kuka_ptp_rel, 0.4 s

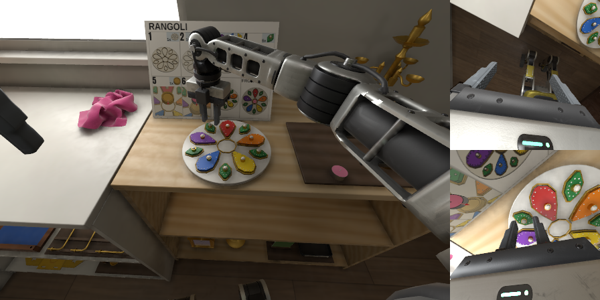R joints 85 5 -79 48 -101 94 -104, 574 -48 52, 0 0 -100, -56 -83 0, 32. L joints 128 60 -85 124 -52 109 -108, 282 219 264, 0 0 -100, 0 -100 0, 110. Torso joints 330. Base. Head -10 46. Camera 119 -14 384, 68 -12 -72, -17 -98 0

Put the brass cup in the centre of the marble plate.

R: PTP_REL {A1 -0.31, A2 16.09, A3 1.60, A4 21.09, A5 2.10, A6 3.54, A7 6.57}
R: GRIP(40.5)
